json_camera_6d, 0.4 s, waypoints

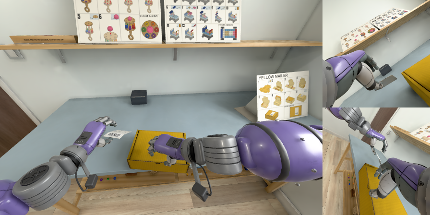R -6 180 389, -22 67 71, -81 -53 25, 44, tips 15 18 124, 21 76 125, 4 77 126, -12 77 122. L -202 99 438, 11 17 98, -11 98 -16, 42, tips 15 -18 125, 21 -75 125, 4 -75 125, -12 -76 122. Base. Head 0 36. Camera 477, 0 -81 -58
{"right": {"position": [-0.006, 0.180, 0.389], "rotation": [-0.541, 0.526, -0.656, -0.813, -0.527, 0.248], "gripper": 0.044, "thumb": [0.015, 0.018, 0.124], "index": [0.021, 0.076, 0.125], "middle": [0.004, 0.077, 0.126], "ring": [-0.012, 0.077, 0.122]}, "left": {"position": [-0.202, 0.099, 0.438], "rotation": [0.987, 0.091, -0.130, -0.112, 0.981, -0.156], "gripper": 0.042, "thumb": [0.015, -0.018, 0.125], "index": [0.021, -0.075, 0.125], "middle": [0.004, -0.075, 0.125], "ring": [-0.012, -0.076, 0.122]}, "base": [0.000, 0.000, 0.000], "head": [0.000, 0.621]}

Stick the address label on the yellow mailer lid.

{"right": {"position": [-0.006, 0.181, 0.388], "rotation": [-0.538, 0.525, -0.660, -0.816, -0.521, 0.251], "gripper": 0.044, "thumb": [0.015, 0.017, 0.124], "index": [0.021, 0.076, 0.125], "middle": [0.004, 0.077, 0.126], "ring": [-0.012, 0.077, 0.122]}, "left": {"position": [-0.202, 0.089, 0.452], "rotation": [0.988, 0.091, -0.125, -0.110, 0.982, -0.154], "gripper": 0.042, "thumb": [0.015, -0.018, 0.124], "index": [0.021, -0.075, 0.125], "middle": [0.004, -0.075, 0.125], "ring": [-0.012, -0.076, 0.122]}, "base": [-0.015, 0.000, -0.002], "head": [-0.004, 0.621]}
